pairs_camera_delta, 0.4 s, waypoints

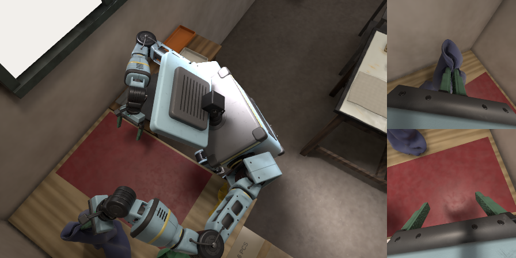R -311 11 1282, -30 77 56, -83 -50 25, 110. L -366 320 899, -73 49 48, -31 -86 41, 6. Base. Camera 1364, 0 -44 -90

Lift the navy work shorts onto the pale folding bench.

R: position x=-22 y=+27 z=-2 rotation rx=-12.3 ry=-10.6 rz=-8.8 | L: position x=+5 y=-115 z=-95 rotation rx=-4.0 ry=-10.0 rz=+9.0 grip=-2 | base forward=+0 left=+0 turn_left=+0.0
